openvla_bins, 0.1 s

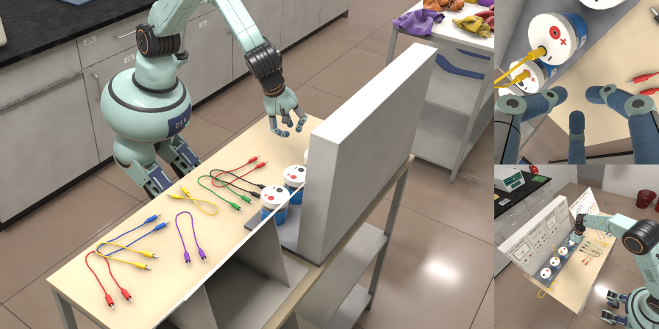R 126 -105 1473, 35 63 70, -88 -5 48, 24, tips 0 -20 147, 17 10 146, -17 10 147. Base. Camera 984, 2 -79 -61

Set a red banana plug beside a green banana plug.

122 127 130 127 122 116 43 128 128 128 128 128 128 128 128 128 128 128 128
